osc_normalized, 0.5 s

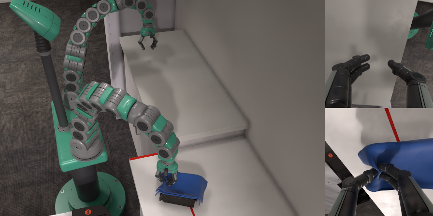R 359 -660 94, 0 0 -100, 88 -47 0, 0, tips 0 -10 145, 12 5 146, -12 7 145. L 557 244 254, 0 0 -100, -100 2 0, 40, tips 0 29 146, 12 -28 146, -12 -28 147. Camera 32 -1450 1298, 26 70 -66, 94 -33 2

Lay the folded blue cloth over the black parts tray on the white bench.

[-0.022, 0.009, -0.002, -0.001, -0.002, 0.005, 0.37, 0.000, -0.370, 0.135, 0.000, 0.356, 0.095, 0.000, 0.308, 0.087, 0.000, 0.000, 0.000, 0.000, 0.000, 0.000, 0.37, 0.000, 0.000, 0.000, 0.000, 0.000, 0.000, 0.000, 0.000, 0.000]
